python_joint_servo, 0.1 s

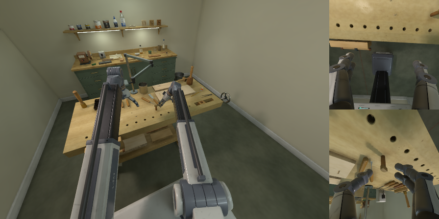R joints 20 92 246 28 -79 -154, 766 -310 114, 37 36 -86, -67 74 2, 49, tips 0 -34 145, 12 31 146, -12 31 146. L joints -17 109 230 0 -109 107, 640 -11 270, 0 0 -100, 0 -100 0, 126, tips 0 75 145, 12 -74 147, -12 -74 147. Torso joints 715. Camera 38 -33 771, 67 -28 -69, -39 -92 0
right.servo_j([0.349, 1.602, 0.246, 0.493, -1.376, -2.695])
right.gripper.move(0.049)
right.move_thumb(0.000, -0.034, 0.145)
right.move_index(0.012, 0.031, 0.146)
right.move_middle(-0.012, 0.031, 0.146)
left.servo_j([-0.298, 1.901, 0.230, -0.001, -1.901, 1.869])
left.gripper.move(0.126)
left.move_thumb(0.000, 0.075, 0.145)
left.move_index(0.012, -0.074, 0.147)
left.move_middle(-0.012, -0.074, 0.147)
torso.move(0.715)

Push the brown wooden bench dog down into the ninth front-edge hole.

right.servo_j([0.332, 1.576, 0.255, 0.519, -1.331, -2.741])
right.move_index(0.012, 0.033, 0.146)
right.move_middle(-0.012, 0.033, 0.146)
left.servo_j([-0.298, 1.902, 0.230, 0.000, -1.903, 1.868])
